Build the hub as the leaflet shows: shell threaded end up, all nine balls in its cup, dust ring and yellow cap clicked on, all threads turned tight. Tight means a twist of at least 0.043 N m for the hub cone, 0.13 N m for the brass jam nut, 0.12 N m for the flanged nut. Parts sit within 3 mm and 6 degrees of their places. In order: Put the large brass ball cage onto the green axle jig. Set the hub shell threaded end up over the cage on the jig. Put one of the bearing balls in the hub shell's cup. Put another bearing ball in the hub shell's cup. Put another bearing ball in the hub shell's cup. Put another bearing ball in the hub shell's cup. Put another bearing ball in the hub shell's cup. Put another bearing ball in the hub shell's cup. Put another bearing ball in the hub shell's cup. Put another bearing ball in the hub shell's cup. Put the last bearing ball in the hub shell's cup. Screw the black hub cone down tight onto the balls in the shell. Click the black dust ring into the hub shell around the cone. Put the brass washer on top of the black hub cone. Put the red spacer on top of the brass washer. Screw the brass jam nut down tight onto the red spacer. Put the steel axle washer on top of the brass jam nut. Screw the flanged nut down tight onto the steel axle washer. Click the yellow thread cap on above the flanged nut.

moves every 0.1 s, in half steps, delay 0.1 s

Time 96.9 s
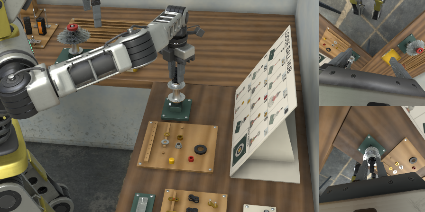C536 R503732602500600500583500445024e478665536 L441682614500600500464500593110e397639670

R500500500502390501500
R500500500502388501500
R500500500500388500500
R500500500500390500500
R500500500500390500500e499500497
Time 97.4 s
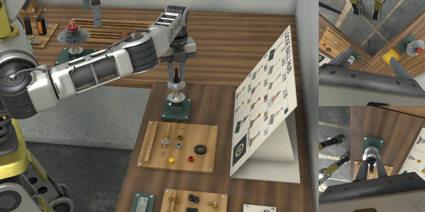C536 R503732602500600500590500544024e479668535 L441682614500600500464500593110e397639670

R500502500500388500500
R499500502500388500500
R500500500500388500500
R501500498500390500500
R500500500500392500500
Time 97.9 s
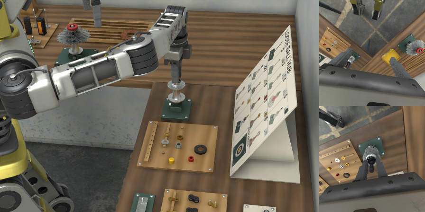C536 R503732602500600500518500598024e479669535 L441682614500600500464500593110e397639670

R499500502500398500500
R500502500500420500487
R500502500500486500500
R500500500500552500500
R500500500500590500500
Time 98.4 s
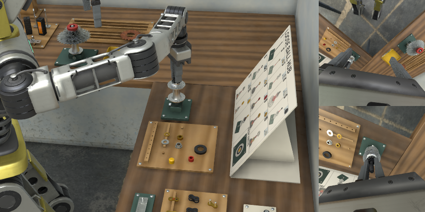C536 R503732602500600500466500594015e479671534 L441682614500600500464500593110e397639670

R500500500500606500500e498488503
R500500500500610500495
R500500500500612500500
R500500500500612500500
R500500500500610500500
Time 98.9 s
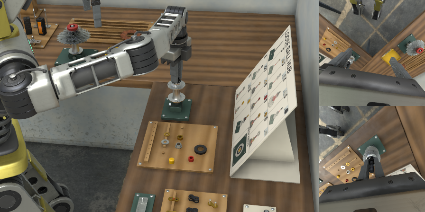C536 R503732602500600500560500580015e479669535 L441682614500600500464500593110e397639670

R500500500500610500500
R500500500500612500500
R500500500500612500500
R500500500500612500500e497486505
R502500501500610500500
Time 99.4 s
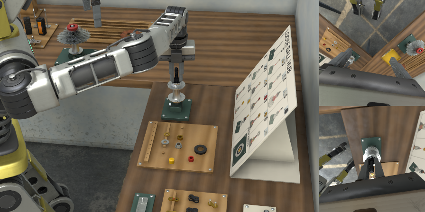C536 R503732602500600500599500489015e478667535 L441682614500600500464500593110e397639670

R502500501500610500500
R502500501500612500500
R502500501498612499500
R502500501498612499500
R502500501500612500500
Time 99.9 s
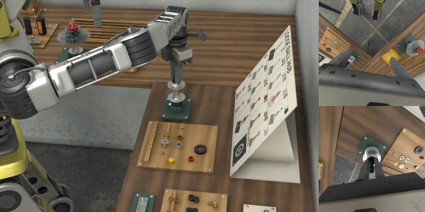C536 R503732602500600500530500405015e477664536 L441682614500600500464500593110e397639670

R502500501501610498500e496486507
R502500501498610499500
R502500501500612500500
R500500500500612500500
R500500500498610499500
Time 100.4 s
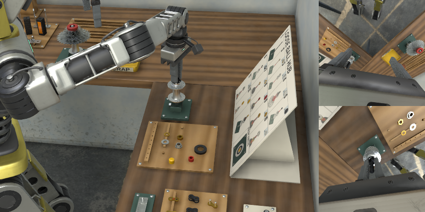C536 R503732602500600500433500426015e476660537 L441682614500600500464500593110e397639670

R500500500498608499500
R500500500500602500500e491482509
R500500500500586500500
R500500500500550500500
R500500500500518500500
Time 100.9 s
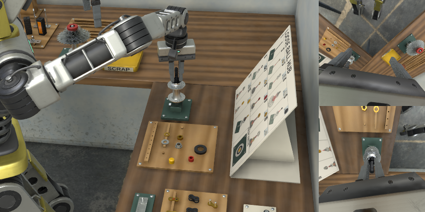C536 R503732602500600500400500497015e474657539 L441682614500600500464500593110e397639670

hold
hold
R500500500500500500510
R500500500500500500509
hold
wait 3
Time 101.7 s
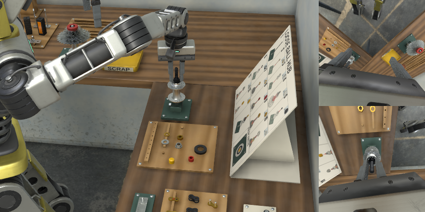C536 R503732602500600500400500499024e474657539 L441682614500600500464500593110e397639670

R500500500500496500500
R500500500500472500500
R501500498500444500500
R501500498500418500500
R500500500500400500500
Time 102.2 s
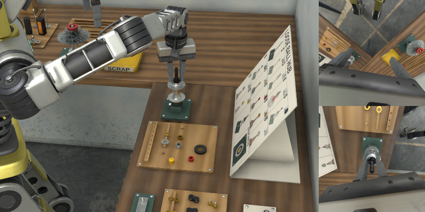C536 R503732602500600500403500478024e475658539 L441682614500600500464500593110e397639670

R500500500500394500500
R500500500500392500500
R500500500500390500500
R500500500500390500500
R500500500500390500500
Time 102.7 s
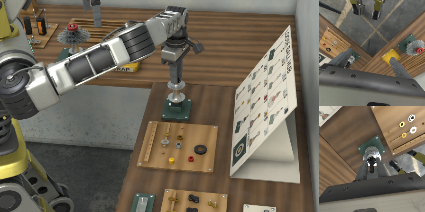C536 R503732602500600500474500403024e477662537 L441682614500600500464500593110e397639670

R500500500500390500500
R500500500500392500500
R500500500500392500500
R500500500500390500500
R500500500500390500500e501504498
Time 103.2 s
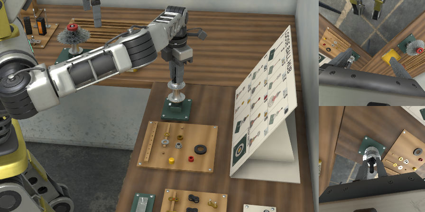C536 R503732602500600500569500428024e478665535 L441682614500600500464500593110e397639670

R500500500502390501500
R500500500502390501500
R500500500500392500500
R500500500500392500500
R500500500500390500500
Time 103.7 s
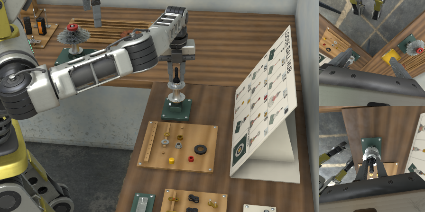C536 R503732602500600500599500512024e478667535 L441682614500600500464500593110e397639670

R500500500500394500500
R499502502500408500500
R500500500500430500500
R500500500500460500500
hold
